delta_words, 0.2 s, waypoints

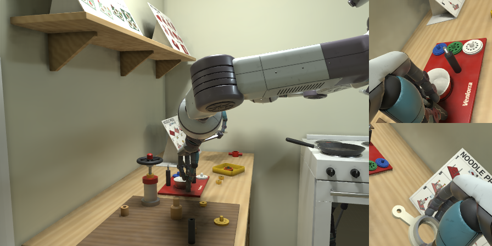R 186 252 1766, 0 100 0, -98 1 -19, 54, tips 21 20 153, 33 92 155, 8 96 155. L 14 376 1250, 0 100 0, 52 0 -86, 10, tips 22 -41 153, 34 -71 155, 8 -71 154. Base. Camera 457, 0 12 99, 100 1 0

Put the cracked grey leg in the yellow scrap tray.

R up 1 close 14t501517498i499491499m501489498 L up 1 close 10t500490497i499505498m500506497 B500500500
